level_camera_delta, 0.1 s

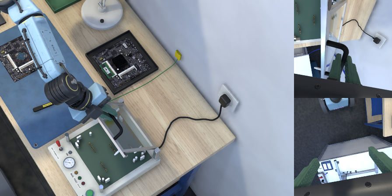R -525 1019 162, 0 100 0, 82 0 57, 110. L -26 1263 552, 60 80 2, 70 -54 47, 10. Camera 1577, 6 90 43, 100 -6 0

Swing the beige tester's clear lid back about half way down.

R501500499 L485514487499500499490
